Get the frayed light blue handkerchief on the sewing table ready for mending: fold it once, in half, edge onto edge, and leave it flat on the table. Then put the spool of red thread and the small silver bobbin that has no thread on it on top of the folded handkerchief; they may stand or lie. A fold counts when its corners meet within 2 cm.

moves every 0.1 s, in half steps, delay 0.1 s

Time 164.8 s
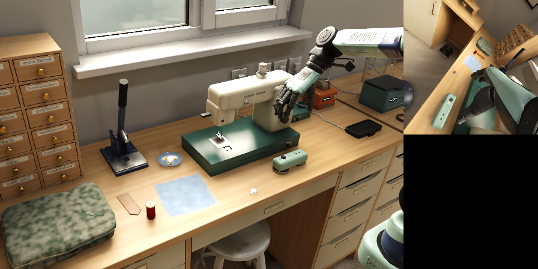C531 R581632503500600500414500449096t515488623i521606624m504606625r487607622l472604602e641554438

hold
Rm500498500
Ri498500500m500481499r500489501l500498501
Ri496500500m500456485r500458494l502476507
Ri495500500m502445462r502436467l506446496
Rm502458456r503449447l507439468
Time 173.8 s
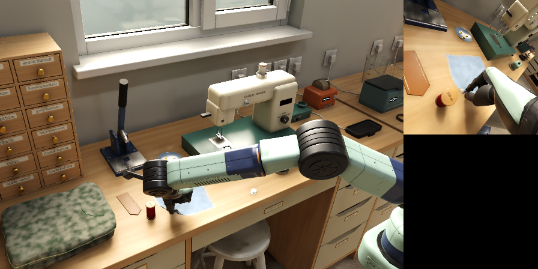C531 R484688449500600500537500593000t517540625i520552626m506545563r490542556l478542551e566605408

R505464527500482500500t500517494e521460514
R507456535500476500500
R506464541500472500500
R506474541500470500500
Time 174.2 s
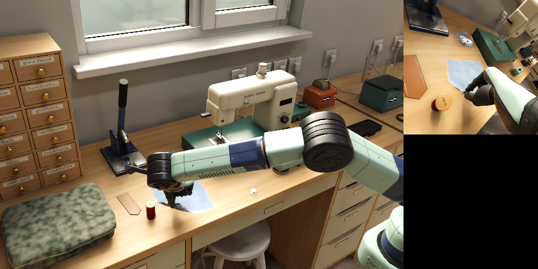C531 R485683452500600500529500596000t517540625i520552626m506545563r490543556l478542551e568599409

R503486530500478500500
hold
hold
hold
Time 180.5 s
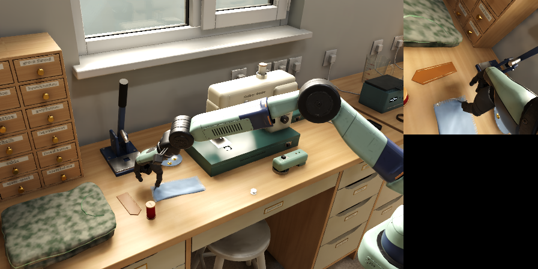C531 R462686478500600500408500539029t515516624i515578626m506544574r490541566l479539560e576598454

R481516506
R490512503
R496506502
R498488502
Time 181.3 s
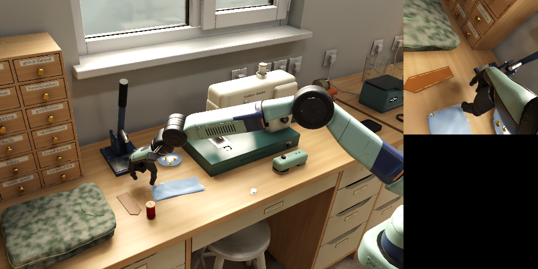C531 R459684479500600500408500539030t515516624i515577626m506544574r490541566l479539560e574602454

R500448500
R500468500
hold
hold
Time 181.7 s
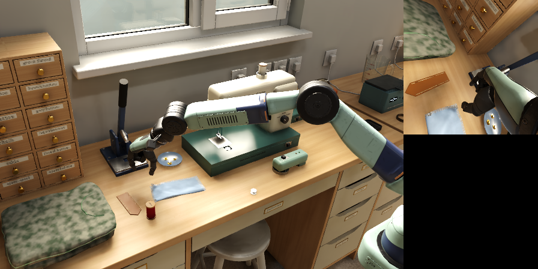C531 R459675479500600500408500539030t515516624i515577626m506544574r490541566l479539560e576599453

hold
hold
R515512495t500513500i500488500
R529526489
R542536486t500505500i500494500
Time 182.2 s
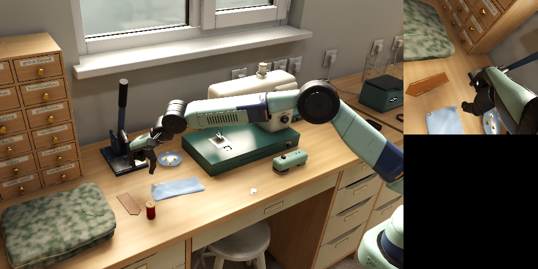C531 R459674479500600500408500539026t515518624i515576626m506544574r490541566l479539560e576598453

R544542484t501505499i501494499m500500499r500500499l500500499
R542540484t500503500i500497500m500500499r500499500l500499500
R538540486t500504499i500494499
R525536490t500508498i501490497m500500498r500500498l500500498
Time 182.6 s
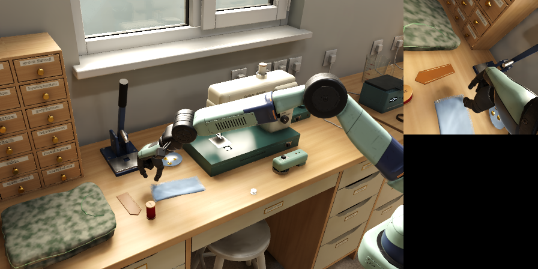C531 R466681477500600500408500539011t515528624i516565625m506544574r490540565l479539559e580593452

R513534495t500501500i500497499m500500501r499500500l500501500
R500530498t500498501i500503501r500500501
R498528502i499506502l500500501
R496520502t500498501
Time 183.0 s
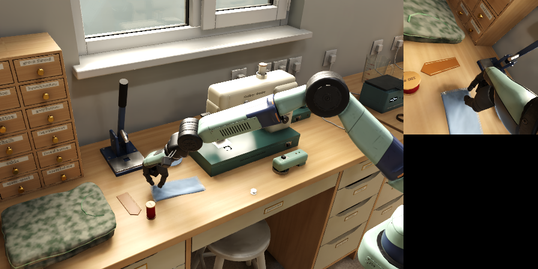C531 R469687475500600500408500539006t515531624i516561624m506543574r490540565l479539559e580592451

hold
hold
R502506500
R502486500500506500500t500501500
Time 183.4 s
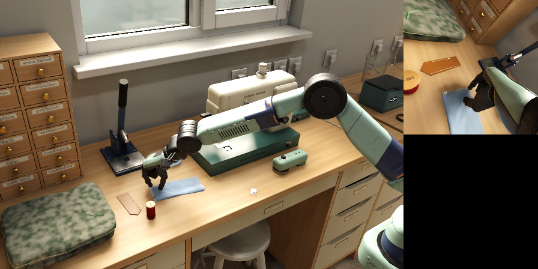C531 R468688476500600500408500539010t515529625i515564625m506544574r490540566l479539559e579593452

R502462496500514500500
R504434480500522500500e510462457
R508420463500528500500e516454441
R509428453500526500500
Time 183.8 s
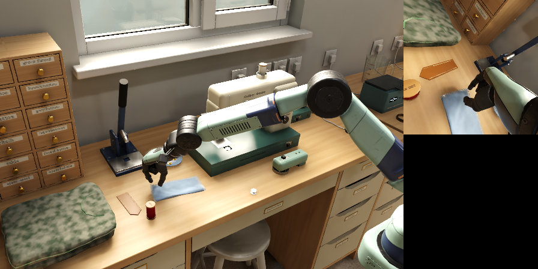C531 R469681474500600500412500547009t515529625i515564625m506544574r490540566l479539559e580590448

R509444455500522500500
R507468471
R504484484
hold
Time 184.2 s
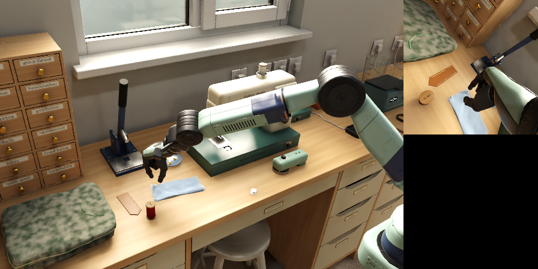C531 R470672467500600500418500557009t515530625i515564625m506544574r490540566l479539559e582584439

hold
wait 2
Rt500495501i500507502m500500504
Rt499483502i501514502m499503520
Rt500470501i503526502m498525542
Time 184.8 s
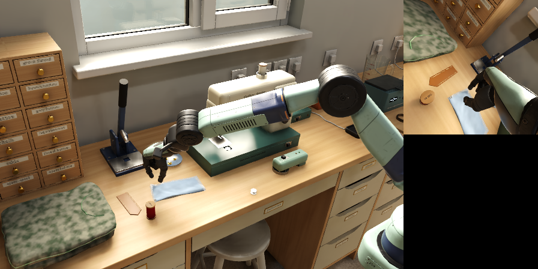C531 R470672467500600500418500557011t515529625i515565626m506543575r490540566l479539559e582584438

Rt500467498i505530498m497549545
Ri505522498m501551529
Rt500485497i506515496m502534509
Rm502519500
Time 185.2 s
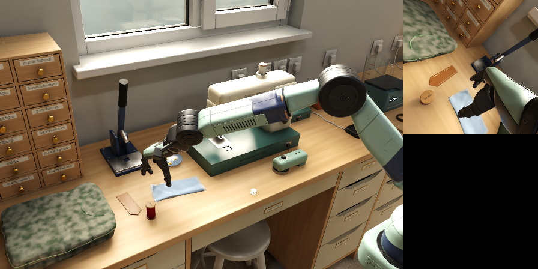C531 R470672467500600500418500557081t515495625i520596627m504586625r490540566l479539559e582584438

Rm501511499
Rt500502501i501501500m500502500
R499496490500504500500t500511501i500484501m500488500
R496488476502510500500i500484501m500488500
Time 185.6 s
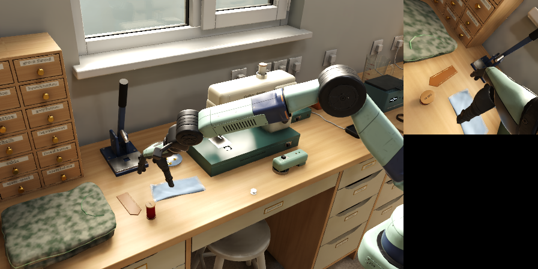C531 R470672467500600500418500557096t515488623i524606624m506604625r490540566l479539559e582584438

R495484451502518500500t500513501m500488500
R493486431500526500500i500490500m500488500
R490492417500532500500i500488500m500488500
R489496412500534500500t500502498i500489500m500489500
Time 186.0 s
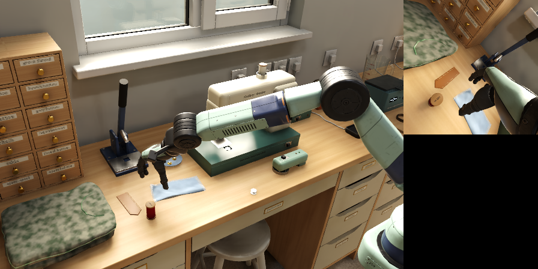C531 R470670460500600500423500564070t515504626i524588625m506588625r490540566l479539559e581583432

R490498421500530500500t500507499i500495500m500495500
R492498437500522500500t500510500i500498500m500497500
R496500457500514500500t500506500
Ri500497500m500497500r500500499
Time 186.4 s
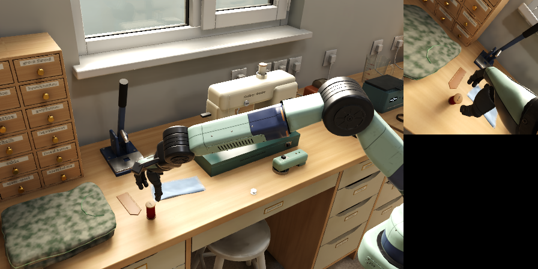C531 R468669447500600500436500577053t515510624i524578626m506578625r490540566l479539559e578585420

R499500492t500504500i500499500m500499500r499500500
Ri500498500m500498500
Rt501510499i499497499m500497499r500501498l500500498
Rt500502500i500501500m500501500r500501500l501500500
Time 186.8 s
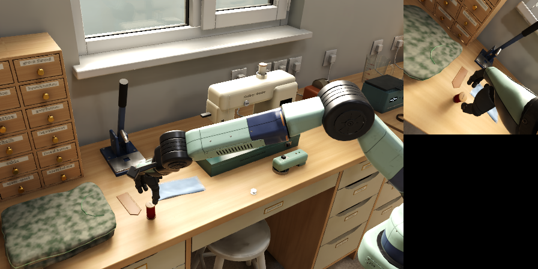C531 R467669444500600500438500579046t515515625i524576625m506576625r490540566l479539559e577586418

Rl500500501
Rr500500501
Rt500498500
hold
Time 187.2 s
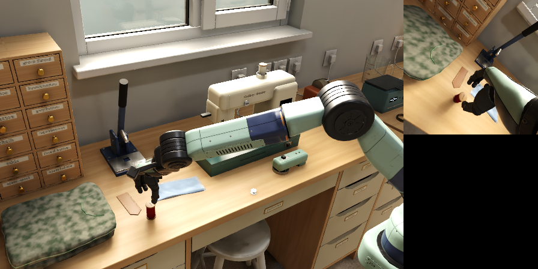C531 R467669444500600500438500578045t515517625i524577625m506577625r490541566l478539560e577586418

R500504500
R502520500
R504538500
R504548500
R502548500
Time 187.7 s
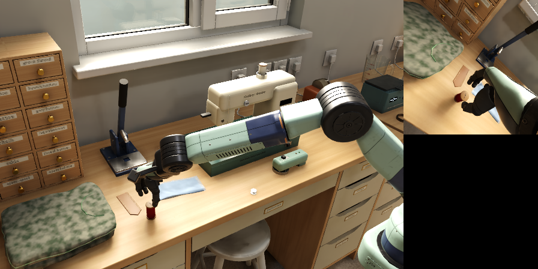C531 R468673444500600500438500578046t515516624i524577625m506577625r490541566l478539560e577587418

R502544500
R502540500
R500524500
R500512500
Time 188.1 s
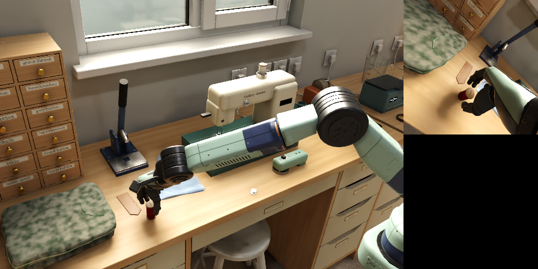C531 R468681444500600500438500578046t515516624i524577625m506577625r490541566l478539560e575589417

hold
hold
hold
Rt500506500i500495500m500495500
hold
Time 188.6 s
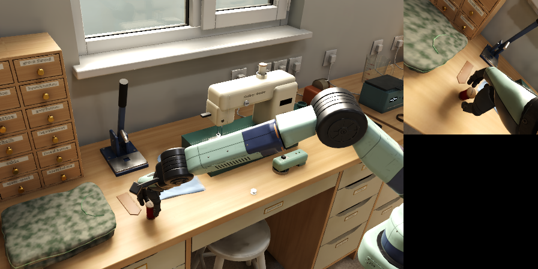C531 R468682444500600500438500578046t515516624i524577625m506577625r490541566l478539560e574590417

Ri500495500m500495500
Rt500505500i500495500m500495500
Rt500504500i500495500m500495500
Rt500504500i500495500m500495500
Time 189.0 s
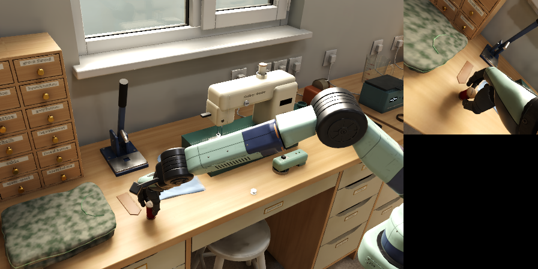C531 R468682444500600500438500578032t515523625i524570626m506570625r490541566l478539560e574590417

Rt500505500i500495500m500495500
Rt500505500i500495500m500495500
Rt500502500i500494500m500495500
Rt500504499i500498499m500498499
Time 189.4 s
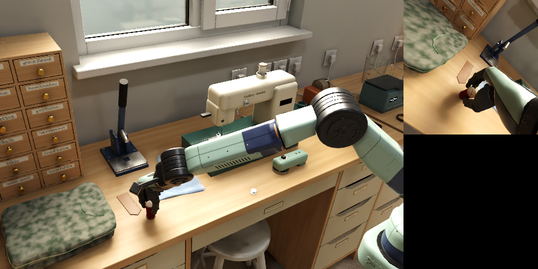C531 R468681444500600500438500578024t515526625i524565626m506565626r490541566l478539560e574589417

Rt501510497i499497498m500497498r500500498l501500498
Rt501517495i499495498m500495497r500500497
Ri499494498l501501497
Ri499492498m500493497r500500497l501500497
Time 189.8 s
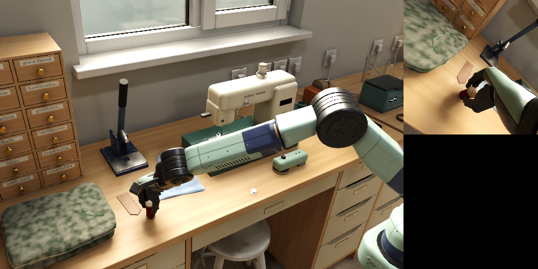C531 R468682444500600500438500578022t515528624i524565625m506565625r490541564l479539558e574589417

Rr500500497
Rt501509498i499494499m500494498l500500498
Ri499495499r500500497l500500498
Rl500500498
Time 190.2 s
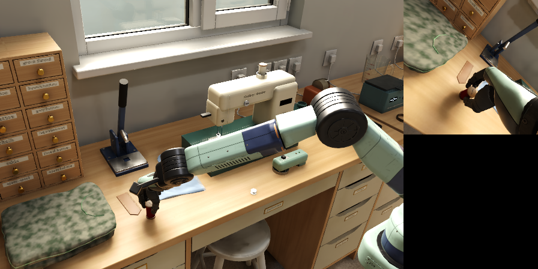C531 R468682444500600500438500578022t515528624i524564625m506565625r490540561l479540555e574590417

Rr500501497l500501498
R500486500
R500466500
R502440504500498500500r500501498l500501498
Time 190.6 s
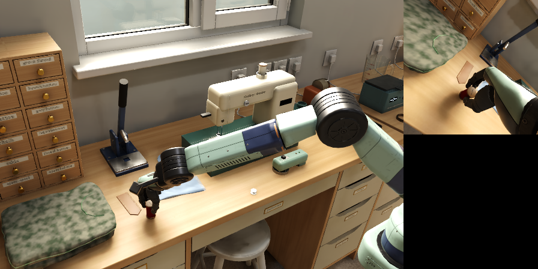C531 R468681444500600500438500578022t515528624i524564625m506565625r490541558l479541553e575589417

R503420510500496500500e526468521
R515422534500494500500
R530440563500494498500r499501499
R543464589500494498500
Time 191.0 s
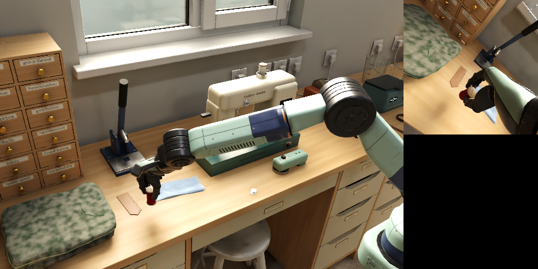C531 R470668447500600500436500577022t515528624i524564625m506565625r490542556l478541551e579584419

R550484605500494500500
R551502612500492500500
R551516612
R545536593500494500500
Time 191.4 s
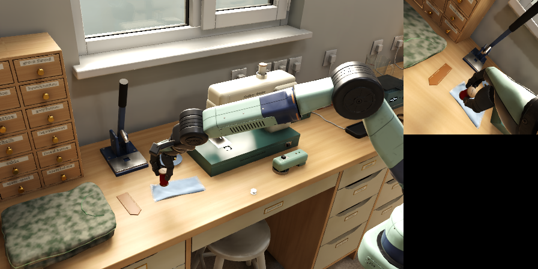C531 R478666464500600500433500574022t515528624i524564625m506565625r490542556l478541551e585578427

R534554568
R520564540
R510560521
R503548508
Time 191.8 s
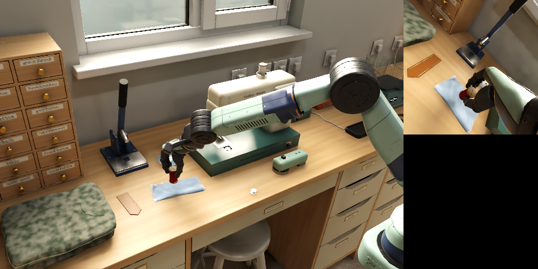C531 R483675476500600500432500573022t515528624i524564625m506565625r490542556l478541551e586578433

R502540502
R500526500
R500514500
hold
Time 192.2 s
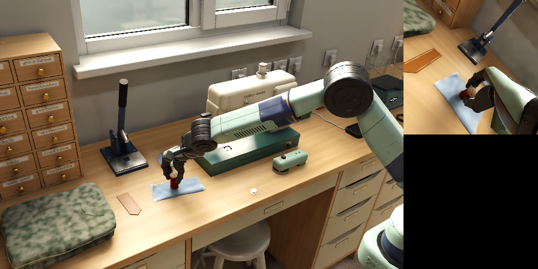C531 R484681476500600500432500573022t515528624i524564625m506565625r490542556l478541551e584581433

hold
hold
Rt501507499i499496499m500497499
Rt500502500i500499500m500499500
Rt500499500i500501500m500501500
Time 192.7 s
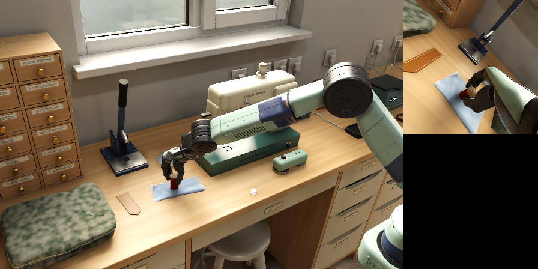C531 R484681476500600500432500573023t515527624i524564625m506565625r490542556l478541551e583581433

Rt500497500i500504500m500504500
Rt500495500i500507500m500506500r500500501
Rt500490500i500511500m500510500r500498503l501498503
Rt500493500i500508500m500507500r500498506l501498505
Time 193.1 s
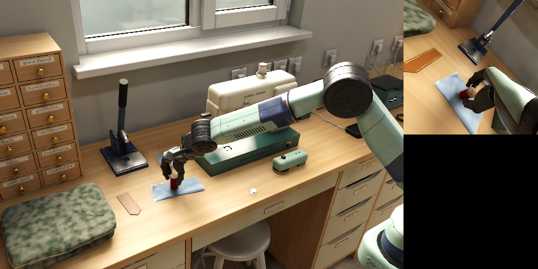C531 R484681476500600500432500573032t515523625i524570626m506570625r490542556l478541551e583581433

Rr500499504l500499504
Rr500500503l500500502
Rr500500502l500500502
hold
Rr500500502
Rr500500502l500500502
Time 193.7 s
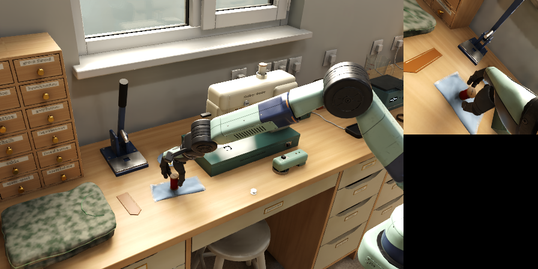C531 R484681476500600500432500573044t515517625i524576626m506576625r490541563l478539557e583581433

Rr500500502
Rr500500502
Rr500500502l501500501
Rt500502500i500498500m500499500
R500488500t500504500e507494509
R500466500t501508499i499496499m500496499r500500499l500500499
R516448500t500503500i500498500m500498500r500499500l500499500
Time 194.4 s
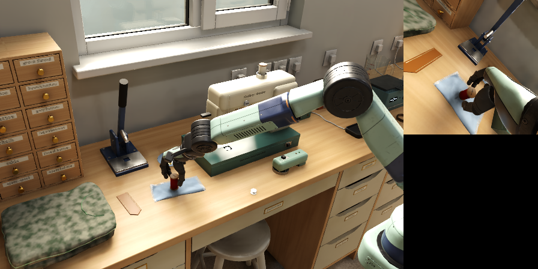C531 R484681476500600500432500573041t515519625i524575626m506575625r490540566l479539559e584581434

R544440498t500507498i500495499m500496499r500500498l500500499
R577450498t500501500i500499500m500499500r500500501l500500501
R603464494t500507499i500497500m500497500r500501499l501501499
R619480494t500500501i500500501m500500501r500500501l501500501
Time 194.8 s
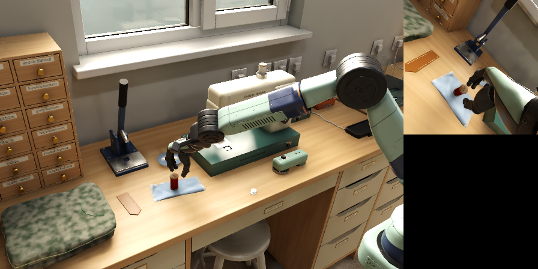C531 R490672476500600500432500573031t515525623i524570625m506572625r490540565l478539559e591574433

R626488490t500496501i500501501
R629492493t500495501i500501500
R629494493
R629494493
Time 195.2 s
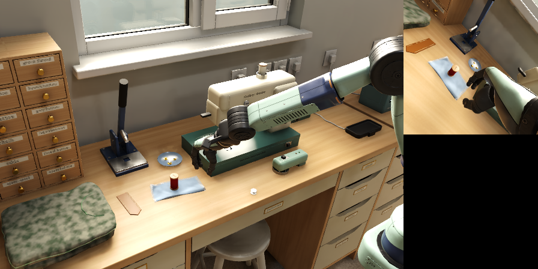C531 R510669474499600500432500573033t515524625i524571626m506571625r490540566l479539559e606563429

R627496493
R625502492
R619512494
R601522494
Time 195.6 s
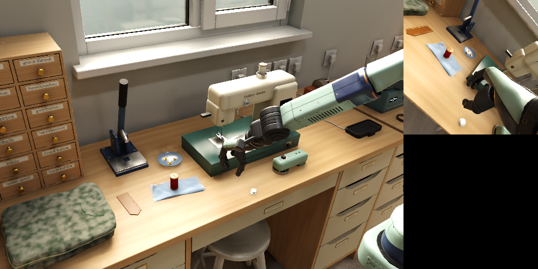C531 R532668473499600500432500573033t515523625i524571625m506571625r490540566l479539560e621556425

R579526496
R551522495
hold
R508506499
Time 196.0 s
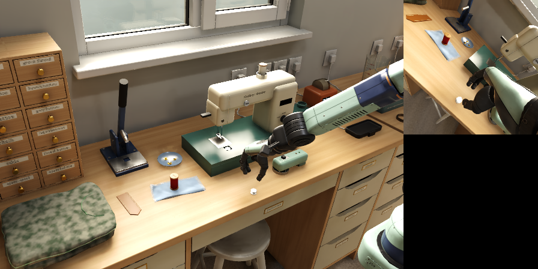C531 R547672472500600500432500573033t515523625i524571625m506571625r490540566l479539560e629554422

hold
hold
R500500500
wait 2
R500522500
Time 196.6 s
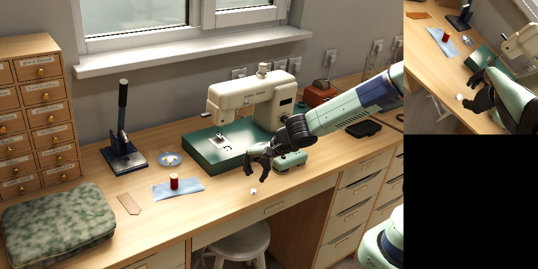C531 R548673472500600500432500573033t515523625i524571625m506571625r490540566l479539560e630554422

R500544502e460510500
R500564502
R500568502
R500562500
